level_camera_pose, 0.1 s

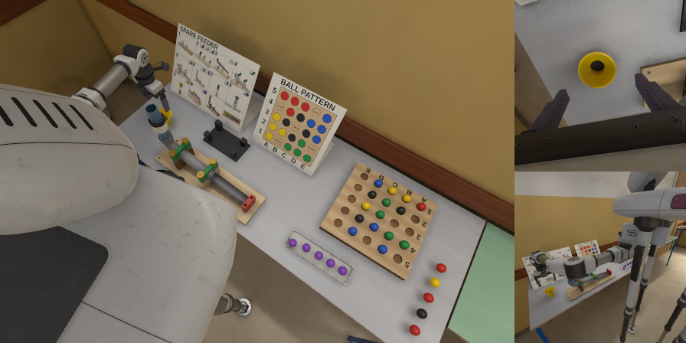R -411 871 762, 0 100 -1, 80 -1 -60, 100. Base. Camera 1770, -1 89 46, 100 1 0
R397718441500600499580499440100 B500500500

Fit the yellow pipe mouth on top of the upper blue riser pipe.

R396727441499600499580500440100
